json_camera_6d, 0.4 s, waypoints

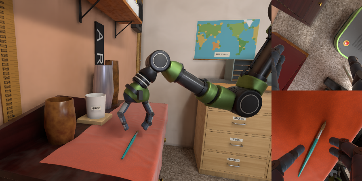R -1 124 577, -3 99 16, 96 -2 28, 50, tips 0 -34 145, 12 33 147, -12 33 147. L 172 473 303, -16 95 27, 96 8 28, 126, tips 0 75 145, 12 -74 147, -12 -74 147. Camera 1164, 3 -99 -16
{"right": {"position": [-0.001, 0.124, 0.577], "rotation": [-0.279, -0.166, 0.946, 0.960, -0.017, 0.280], "gripper": 0.050, "thumb": [0.000, -0.034, 0.145], "index": [0.012, 0.033, 0.147], "middle": [-0.012, 0.033, 0.147]}, "left": {"position": [0.172, 0.473, 0.303], "rotation": [-0.241, -0.300, 0.923, 0.958, 0.080, 0.276], "gripper": 0.126, "thumb": [0.000, 0.075, 0.145], "index": [0.012, -0.074, 0.147], "middle": [-0.012, -0.074, 0.147]}}

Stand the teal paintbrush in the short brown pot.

{"right": {"position": [0.000, 0.140, 0.581], "rotation": [-0.278, -0.166, 0.946, 0.960, -0.017, 0.279], "gripper": 0.040, "thumb": [0.000, -0.029, 0.145], "index": [0.012, 0.028, 0.147], "middle": [-0.012, 0.028, 0.147]}, "left": {"position": [0.172, 0.473, 0.303], "rotation": [-0.241, -0.300, 0.923, 0.958, 0.081, 0.276], "gripper": 0.126, "thumb": [0.000, 0.075, 0.145], "index": [0.012, -0.074, 0.147], "middle": [-0.012, -0.074, 0.147]}}
